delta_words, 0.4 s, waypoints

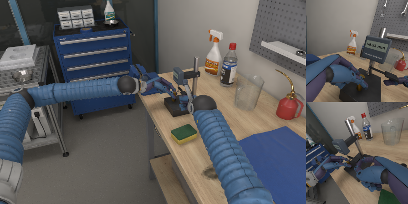R 74 548 816, -70 47 54, 69 23 68, 0, tips 35 90 107, 30 118 142, 5 30 68, -9 29 62. L 85 575 941, 83 50 -24, -37 18 -91, 8, tips 16 -22 145, 15 -53 143, 6 -38 68, -9 -36 58. Camera 655, -2 55 84, 100 3 0

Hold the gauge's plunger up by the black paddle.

R right 0 tipaway 0t501501501i500501500m500500501r500500500 L right 17 down 4 near 5 tipaway 0 close 8t499492500i502509497m501500498r500501500
